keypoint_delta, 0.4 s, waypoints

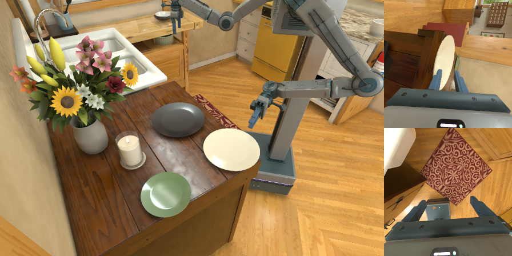R -106 562 1590, 0 100 0, 22 0 98, 110. L 260 672 742, -54 33 -77, -16 -94 -29, 30. Camera 1646, 0 68 73, 100 1 0

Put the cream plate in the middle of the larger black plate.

R499501500 L522560508474471518472475505
